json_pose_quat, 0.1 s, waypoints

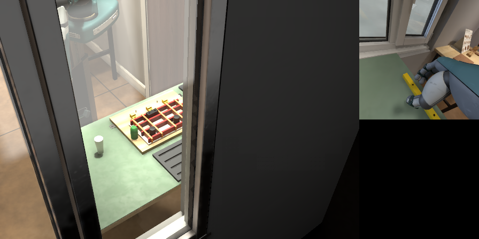R 318 -533 99, 33 0 -94, -1 -100 0, 42, tips 15 18 124, 24 75 126, 6 75 125. Base. Camera 1104 -1374 1257, -29 69 -66, 92 39 1
{"arm": {"position": [0.318, -0.533, 0.099], "rotation": [0.001, 0.986, -0.005, 0.166], "gripper": 0.042, "thumb": [0.015, 0.018, 0.124], "index": [0.024, 0.075, 0.126], "middle": [0.006, 0.075, 0.125]}, "base": [0.000, 0.000, 0.000]}

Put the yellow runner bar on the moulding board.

{"arm": {"position": [0.307, -0.572, 0.072], "rotation": [0.003, 0.986, -0.009, 0.168], "thumb": [0.015, 0.019, 0.124]}}
